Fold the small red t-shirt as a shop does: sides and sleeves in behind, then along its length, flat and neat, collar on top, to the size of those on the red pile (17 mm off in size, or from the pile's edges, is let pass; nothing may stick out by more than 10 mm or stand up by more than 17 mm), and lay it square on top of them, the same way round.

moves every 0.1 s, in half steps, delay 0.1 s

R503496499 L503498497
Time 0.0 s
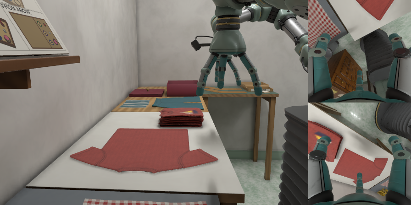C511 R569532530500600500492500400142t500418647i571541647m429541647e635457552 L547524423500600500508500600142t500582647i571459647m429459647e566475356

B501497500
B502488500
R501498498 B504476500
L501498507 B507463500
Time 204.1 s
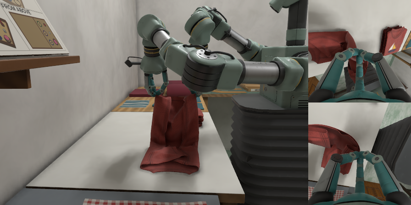C511 R538536486503594534595508471000t500492644i504501646m495505648e556468533 L500536492503594534462469587000t500502646i507495648m491495645e531510418

R504498530 L503498528 B500511499
R506498531 L504498530 B499512499
R508498532 L506496531 B500513500
R507498534 L507496534 B500514500
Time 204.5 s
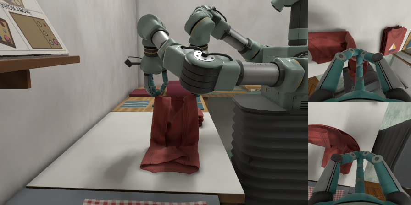C511 R538536486503594534595508471000t500492644i504501646m495505648e555467532 L500536492503594534462469587000t500502646i507495648m491495645e530511418

R507498534 L507496534 B500514499
R503498537 L505498537500498500500 B499515499
R506498540 L506498540 B499515499
R506496540500498500500 L508496541 B499516499
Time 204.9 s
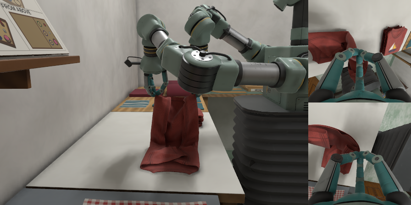C511 R538536486503594534595508470000t500492644i504501646m495505648e555466532 L500536492503594534462469587000t500502646i507495647m491495645e528511416

R507496543 L506496540 B500516499
R507496543 L505498542 B500517499
R506498544 L505498542 B500518499
R506498544 L506498544 B499518499
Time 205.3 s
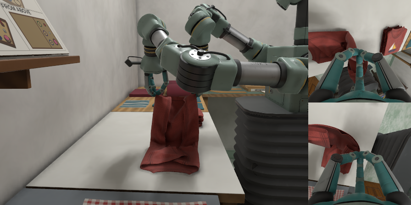C511 R538536486503594534595508471000t500492644i504501646m495505648e554465532 L499536492503594534462469587000t500502646i507495648m491495645e526510415

R506498544 L509496543 B499518499
R506496544 L509496543 B499518500
R507498547 L508498545 B500519499
R506498546 L506498546 B500519499
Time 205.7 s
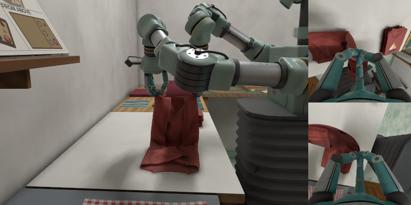C511 R538536485503594534595508471000t500492644i504501646m495505648e554465531 L500536492503594534462469587000t500502646i507495648m491495645e526510414

R506498546 L506498546 B500519499
R506498546 L506498546 B499519499
R507496547 L508496545 B499519499
R509498548 L508498545500498500500 B499519499
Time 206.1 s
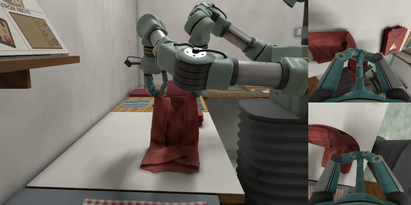C511 R538536485503594534595508470000t500492644i504501646m495505648e555464531 L499536491503594534462469587000t500502646i507495648m491495645e524509413

R507498547 L506496544 B500519499
R507498547500498500500 L506498546 B500519499
R506498544 L506498546e506500546 B500519499
R506498544 L506498544e506504551 B499519499
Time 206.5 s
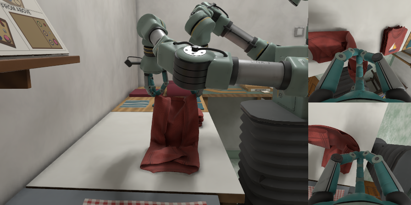C511 R538536485503594534595508470000t500492644i504501646m495505648e556464530 L500536491503594534462470587000t500502646i507495647m491495645e524508412

R507498543 L509496543e507502549 B499518499
R507498543 L508496541 B499518499
R507496543 L508496541 B500517499
R505498542 L506498540 B500517499
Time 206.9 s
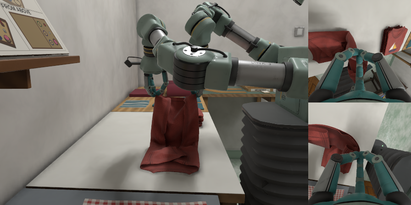C511 R538536485503594534595508471000t500492644i504501646m495505648e558464530 L500536491503594534462470587000t500502646i507495647m491495645e524508412

R504498539 L504500539 B500516499
R504498539 L504498539 B499516499
R507496538 L508496536 B499516499
R508496536 L509496535 B499515500
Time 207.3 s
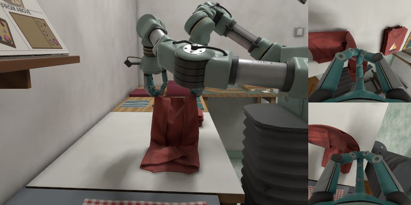C511 R538536485503594534595508471000t500492644i504501646m495505648e560464529 L499536491503594534462470587000t500502646i507495647m491495645e525507412

R507496534 L508496532 B500515500
R506498531 L503498532502498501500 B500514500
R504498530 L504498530 B500513499
R505498528 L503498528 B499512499
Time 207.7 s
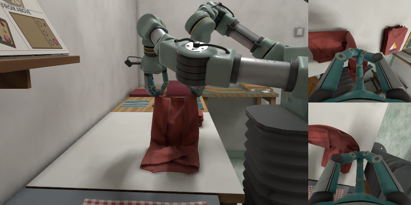C511 R538536485503594534595508470000t500492644i504501646m495505648e562464528 L499536491503594534462470587000t500502646i507495647m491495645e526506412

R506498527 L507496527 B499511499
R506498525 L506496525 B500510499
R505498522502498501500 L505496522 B500509500
R502498521 L503498519 B500509500
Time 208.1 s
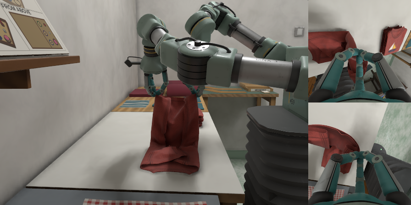C511 R538536485503594534595508470000t500492644i504501646m495505648e564464528 L500536492503594534462469587000t500502646i507495647m491495645e527505412

R503498519 L503498517 B500508500
R504496515 L507496514 B500507499
R505496513500500500500 L505498513 B500506500
R503498512 L504498511 B500506500
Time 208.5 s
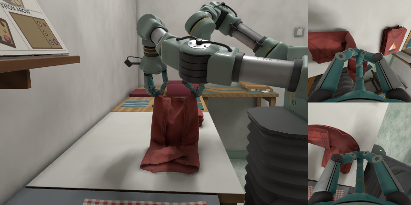C511 R538536485503594535595508471000t500492644i504501646m495505648e565464527 L499536492503594535462469587000t500502646i507495647m491495645e528504412

R503498508 L505498509 B500504500
R502498505 L502498505 B499503499
R503496503 B500502500
R503496503 L504496502
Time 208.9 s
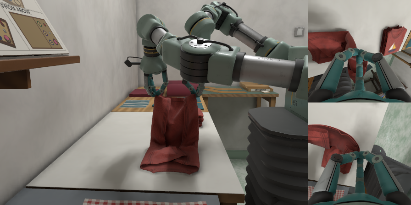C511 R538536486503594534595508471000t500492644i504501646m495505648e566464527 L500536492503594535462469587000t500502646i506495647m491495645e529504412

L503496499
hold
hold
hold
